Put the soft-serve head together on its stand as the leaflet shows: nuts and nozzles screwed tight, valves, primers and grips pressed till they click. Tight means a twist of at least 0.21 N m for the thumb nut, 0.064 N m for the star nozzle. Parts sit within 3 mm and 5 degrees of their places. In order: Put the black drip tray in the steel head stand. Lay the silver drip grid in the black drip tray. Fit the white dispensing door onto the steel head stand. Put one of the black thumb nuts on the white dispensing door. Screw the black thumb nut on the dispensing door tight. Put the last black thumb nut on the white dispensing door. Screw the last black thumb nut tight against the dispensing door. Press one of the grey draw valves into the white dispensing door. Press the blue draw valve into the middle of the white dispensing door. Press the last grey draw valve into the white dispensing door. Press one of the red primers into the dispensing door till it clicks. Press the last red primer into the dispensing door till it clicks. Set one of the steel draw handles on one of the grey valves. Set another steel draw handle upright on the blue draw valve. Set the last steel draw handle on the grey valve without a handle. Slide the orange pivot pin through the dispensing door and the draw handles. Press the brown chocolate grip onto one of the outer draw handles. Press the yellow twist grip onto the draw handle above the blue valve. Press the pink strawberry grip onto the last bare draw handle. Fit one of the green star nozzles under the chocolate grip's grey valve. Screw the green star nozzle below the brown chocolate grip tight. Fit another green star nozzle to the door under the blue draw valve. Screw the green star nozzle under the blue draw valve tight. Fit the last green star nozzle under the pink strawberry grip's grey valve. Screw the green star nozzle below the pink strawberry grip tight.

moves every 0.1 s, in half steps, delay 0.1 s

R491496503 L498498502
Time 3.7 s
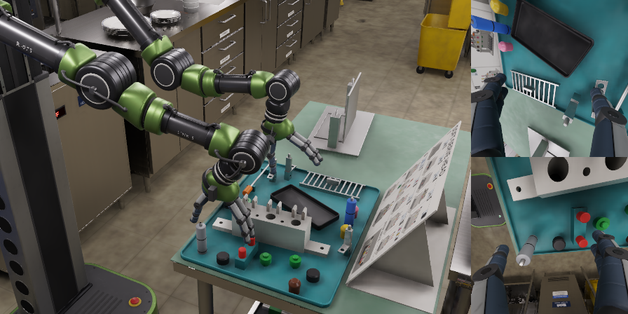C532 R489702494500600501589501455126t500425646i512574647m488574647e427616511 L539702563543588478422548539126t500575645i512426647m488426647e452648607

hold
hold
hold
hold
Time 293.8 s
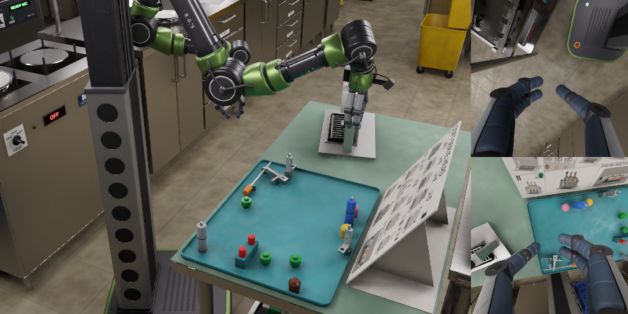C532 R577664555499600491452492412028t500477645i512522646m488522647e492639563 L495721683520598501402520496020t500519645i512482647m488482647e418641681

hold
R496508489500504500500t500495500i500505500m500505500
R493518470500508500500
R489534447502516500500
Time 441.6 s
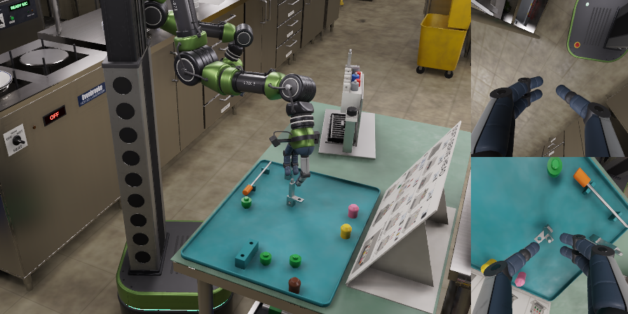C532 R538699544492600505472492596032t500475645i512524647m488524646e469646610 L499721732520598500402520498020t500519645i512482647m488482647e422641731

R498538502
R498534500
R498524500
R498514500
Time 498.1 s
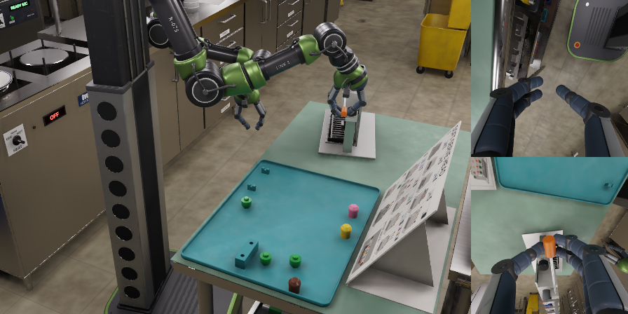C532 R576671586500598522402495521011t500486644i512513646m488515646e477642567 L513721661519598496404520520020t500519645i512482647m488482647e438641677

R499500514
R499500514
R499498514
R499498514
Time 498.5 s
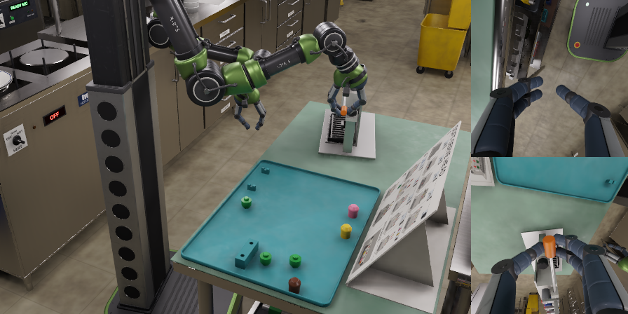C532 R576671588500598522402495521011t500486644i512513646m488515646e477642568 L513721661519598496404520520020t500519645i512482647m488482647e438641677

R501498514
R501500516
R501498516
R501498514
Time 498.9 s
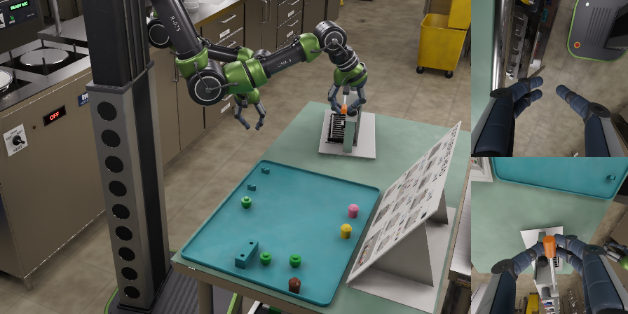C532 R577671591500598522402495521011t500486644i512513646m488515646e478641568 L513721661519598496404520520020t500519645i512482647m488482647e438641677

R501498514
R501498514
R499498514
R499498514
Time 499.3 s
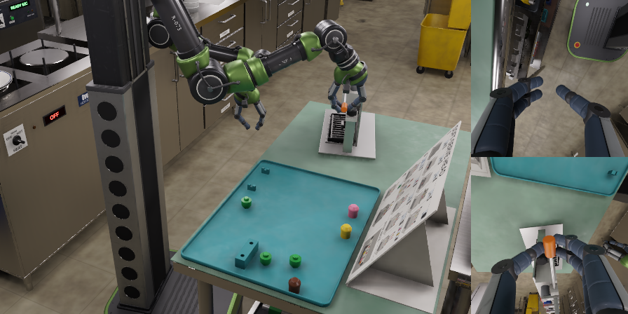C532 R577671594500598522402495521011t500486644i512513646m488515646e479641569 L513721661519598496404520520020t500519645i512482647m488482647e438641677

R499498514
R501498514
R501498514
R501500514
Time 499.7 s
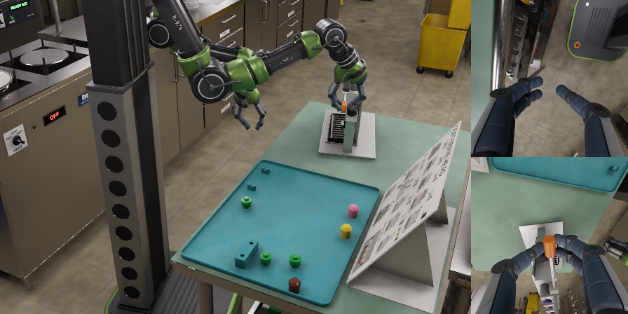C532 R578671596500598522402495521011t500486644i512513646m488515646e480641570 L513721661519598496404520520020t500519645i512482647m488482647e438641677

R501498514
R502498513
R502498513
R500498512t500519491i500482492m500482492
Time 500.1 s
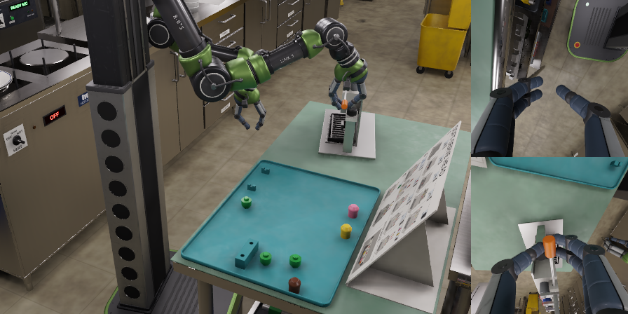C532 R579671598500598522402495521011t500486644i512513646m488515646e480640571 L513721661519598496404520520020t500519645i512482647m488482647e438641677

R499498514
R499498514
R500498512
R500498512
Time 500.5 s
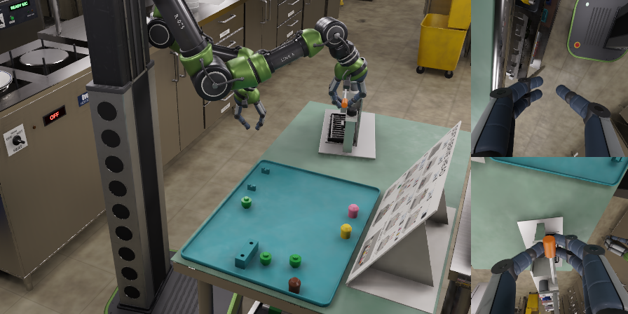C532 R579671601500598522402495521011t500486644i512513646m488514646e481640572 L513721661519598496404520520020t500519645i512482647m488482647e438641677

R500498512
R499498514
R499498514
R501498514
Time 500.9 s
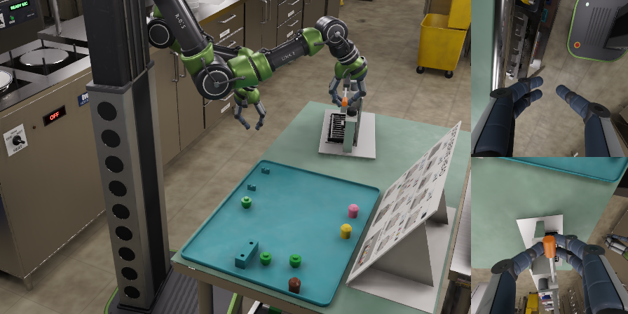C532 R579671603500598522402495521011t500486644i512513646m488514646e482640573 L513721661519598496404520520020t500519645i512482647m488482647e438641677

R501498514
R502498513
R500498512
R500498512
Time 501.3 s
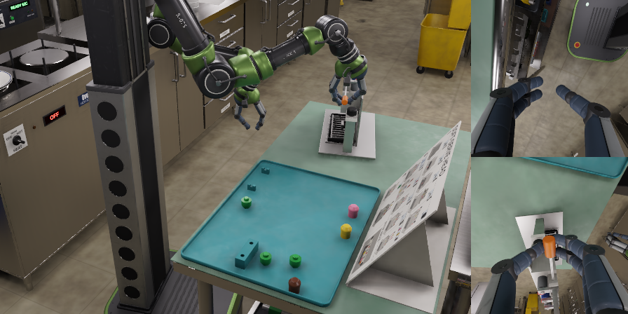C532 R580671606500598522402495521011t500486644i512513646m488514646e483639574 L513721661519598496404520520020t500519645i512482647m488482647e438641677

R501498514
R501498514
R501500514
R499500514
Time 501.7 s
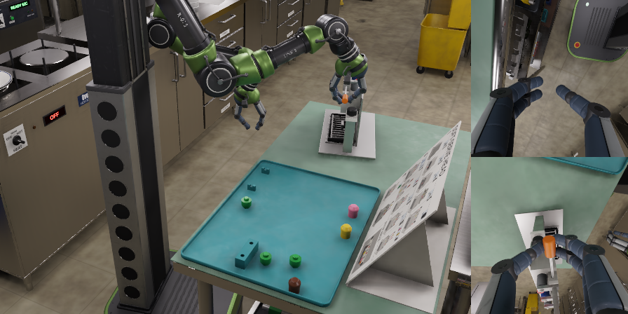C532 R581671608500598522402495521011t500486644i512513646m488514646e484639575 L513721661519598496404520520020t500519645i512482647m488482647e438641677

R499500514
R499498514
R501498514
R501498514
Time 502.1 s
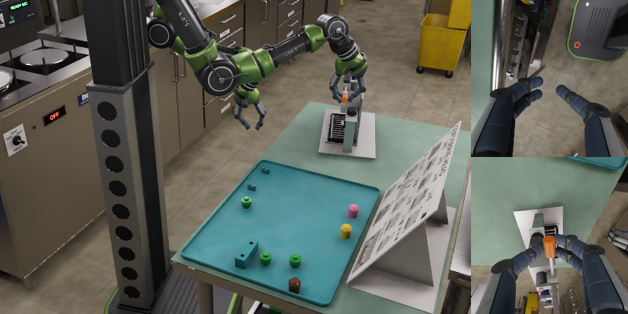C532 R581672611500598522402495521011t500486644i512513646m488514646e484638576 L513721661519598496404520520020t500519645i512482647m488482647e438641677

R502498513
R500496512
R500496512
R500498512
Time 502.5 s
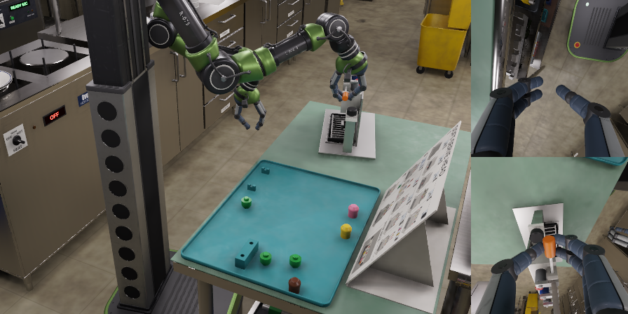C532 R582671613500598522402495521011t500486644i512513646m488514646e485637577 L513721661519598496404520520020t500519645i512482647m488482647e438641677

R502498513
R501498514
R501498514
R499498514
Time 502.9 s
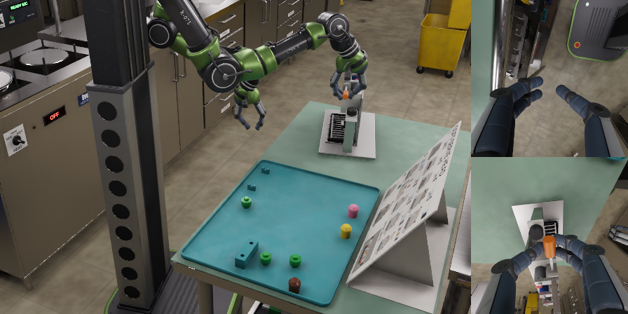C532 R582671616500598522402495521011t500486644i512513646m488514646e486637578 L513721661519598496404520520020t500519645i512482647m488482647e438641677

R499498514
R500498512
R500498512
R500498512
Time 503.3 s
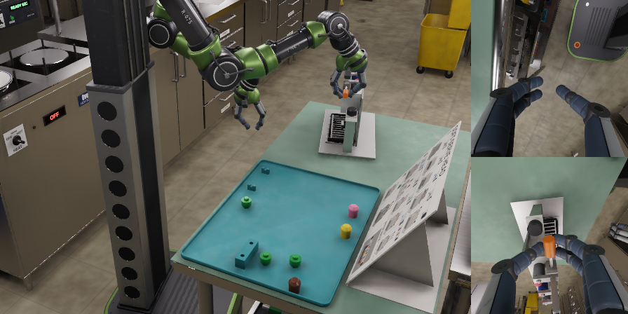C532 R583671618500598522402495521011t500486644i512513646m488514646e487636579 L513721661519598496404520520020t500519645i512482647m488482647e438641677

R500498512
R500498512
R500498512
R500498512
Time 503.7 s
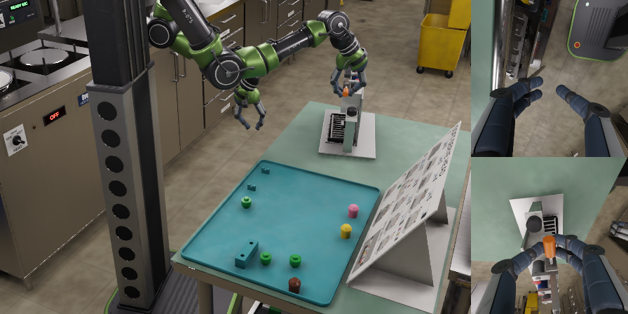C532 R583671620500598522402495521011t500486644i512513646m488514646e488636580 L513721661519598496404520520020t500519645i512482647m488482647e438641677

R500498512
R499498514
R499498514
R499498514
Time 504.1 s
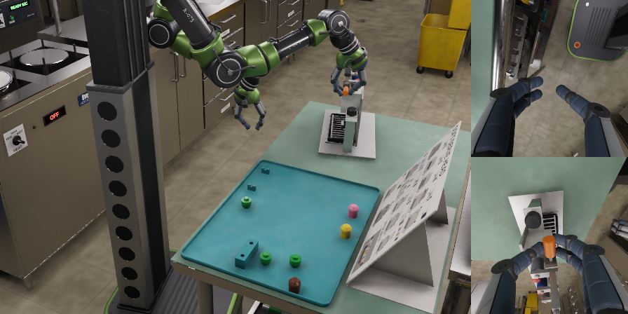C532 R584671623500598522402495521011t500486644i512513646m488514646e489635581 L513721661519598496404520520020t500519645i512482647m488482647e438641677

R499498514
R499498514
R499498514
R498498514
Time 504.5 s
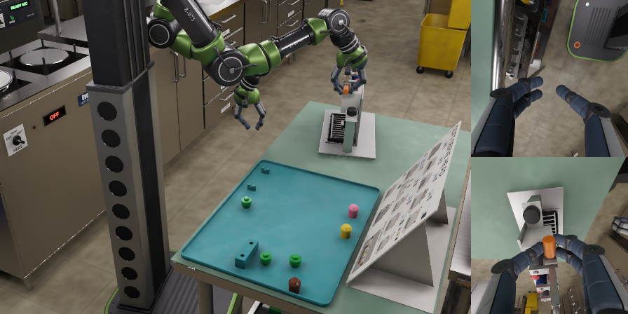C532 R584671625500598522402495521011t500485644i512513646m488514646e489634582 L513721661519598496404520520020t500519645i512482647m488482647e438641677

R498496514
hold
R496498499
hold
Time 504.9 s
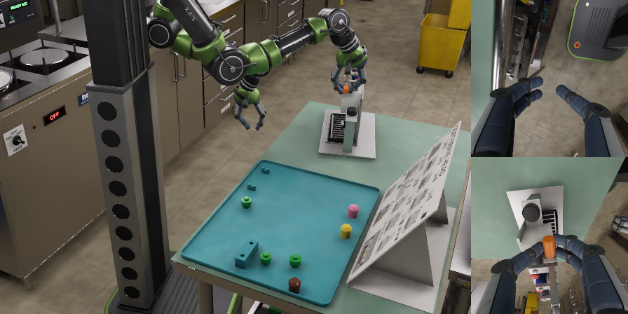C532 R584671626500598522402495521011t500485644i512513646m488514646e490634583 L513721661519598496404520520020t500519645i512482647m488482647e438641677

hold
hold
hold
hold
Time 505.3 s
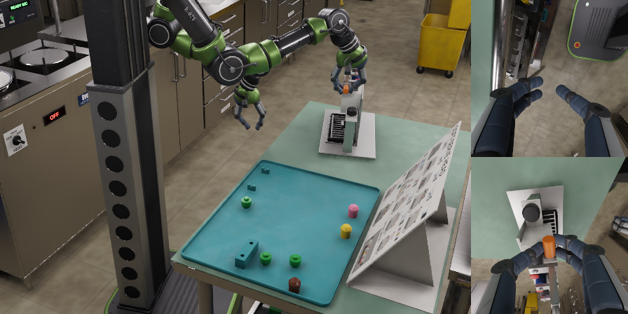C532 R584671626500598522402495521011t500485644i512513646m488514646e490634583 L513721661519598496404520520020t500519645i512482647m488482647e438641677

R496498499
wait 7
Rt500518492i500483492m500484493
Rt500509497i500492497m500492497
Rt500499500i500500501m500500501
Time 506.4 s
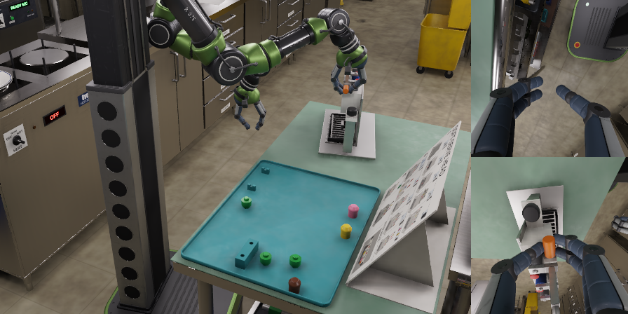C532 R584671626500598522402495521011t500485644i512513646m488514646e490634583 L513721661519598496404520520020t500519645i512482647m488482647e438641677

Rt500499500i500502500m500502500
Rt500498500i500503500m500503500
Rt500497499i500504499m500504499
Rt500493500i500509500m500507500
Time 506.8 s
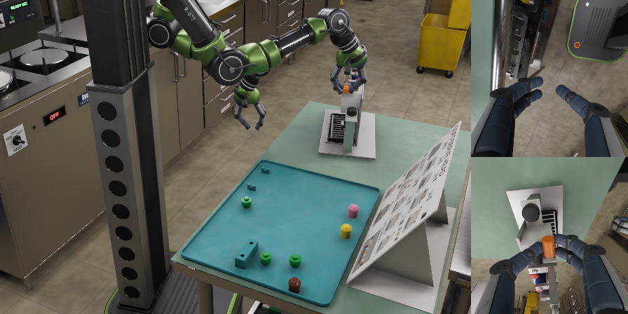C532 R584671626500598522402495521016t500482645i512515647m488516646e490634583 L513721661519598496404520520020t500519645i512482647m488482647e438641677

Rt500491500m500507500
hold
Rt500494501
Rt500496501
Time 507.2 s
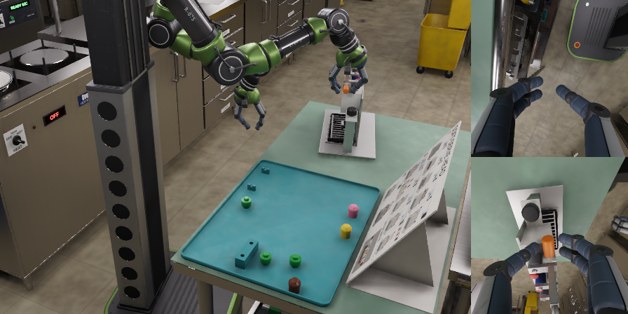C532 R584671626500598522402495521031t500475645i512523647m488523646e490634583 L513721661519598496404520520020t500519645i512482647m488482647e438641677

R498492500
R500478500
R497460493498500500500t500500501
R492444478498502500500t500503500
